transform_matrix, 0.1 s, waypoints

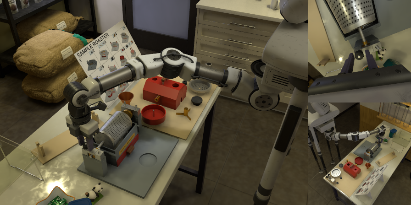R 702 476 145, 0 0 -100, -100 4 0, 34. Base. Camera 73 991 947, 43 -66 -62, -84 -55 0
matrix: -0.043 -0.999 0.005 0.702 -0.999 0.043 0.005 0.476 -0.005 -0.005 -1.000 0.145; gripper: 0.034
base: 0.000 0.000 0.000

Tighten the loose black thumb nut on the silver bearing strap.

matrix: 0.263 -0.965 0.001 0.703 -0.965 -0.263 0.008 0.475 -0.007 -0.003 -1.000 0.144; gripper: 0.031
